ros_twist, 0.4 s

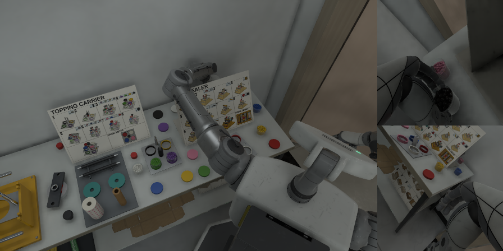R 561 -152 113, 0 0 -100, 18 98 0, 65, tips 12 10 134, 26 92 135, 7 92 135, -11 44 71. L 660 555 37, 0 0 -100, -84 55 0, 45, tips 13 -19 134, 25 -81 135, 7 -80 135, -11 -43 71. Base. Camera -347 116 1203, 50 31 -81, 52 -86 -1

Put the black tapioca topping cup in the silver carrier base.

right_twist: {linear: {x: 0.000, y: 0.000, z: 0.000}, angular: {x: 0.00, y: 0.00, z: 0.00}}
right_gripper: {position: 0.065}
right_thumb: {thumb_x: 0.000, thumb_y: 0.000, thumb_z: 0.000}
right_index: {index_x: 0.000, index_y: 0.000, index_z: 0.000}
right_middle: {middle_x: 0.000, middle_y: 0.000, middle_z: 0.000}
right_ring: {ring_x: 0.000, ring_y: 0.000, ring_z: 0.000}
left_twist: {linear: {x: 0.001, y: 0.001, z: 0.015}, angular: {x: 0.00, y: 0.00, z: 0.00}}
left_gripper: {position: 0.029}
left_thumb: {thumb_x: 0.000, thumb_y: -0.007, thumb_z: -0.003}
left_index: {index_x: -0.002, index_y: 0.008, index_z: 0.001}
left_middle: {middle_x: 0.000, middle_y: 0.009, middle_z: -0.001}
left_ring: {ring_x: 0.000, ring_y: 0.000, ring_z: -0.005}
cmd_vel: {linear: {x: 0.000, y: 0.000}, angular: {z: 0.000}}
